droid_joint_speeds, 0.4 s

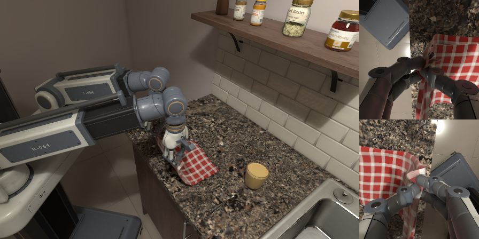R joints -21 103 119 1 -100 148, 552 25 165, 4 3 -100, -60 -80 -5, 0, tips 0 -7 146, 12 3 147, -12 5 146. L joints -4 106 11 -2 -112 -134, 438 149 164, -11 4 -99, 74 67 -6, 0, tips 0 8 144, 12 -1 145, -12 -2 146. Torso joints 692. Camera 646 -485 744, -14 78 -61, 98 19 2

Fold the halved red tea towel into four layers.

[0.01, -0.06, -0.017, 0.00, 0.06, -0.01, 1.00, 0.000, 0.000, 0.000, 0.000, 0.000, 0.000, 0.000, 0.000, 0.000, 0.00, -0.09, -0.001, 0.03, 0.02, 0.01, 1.00, 0.000, 0.000, 0.000, 0.000, 0.000, 0.000, 0.000, 0.000, 0.000, 0.000]
